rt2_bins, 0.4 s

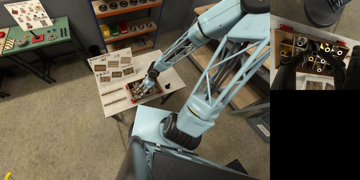R 388 181 125, -5 4 -100, -74 67 6, 18, tips 0 -23 175, 30 121 161, 0 18 177, -30 126 156. Base. Head 13 65. Camera 0 217 886, 42 9 -90, 22 -98 0

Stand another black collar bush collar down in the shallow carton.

0 126 126 111 128 128 128 250 128 128 128 128 128 128 128 128 128 128 128 128 128 128 128 128 128
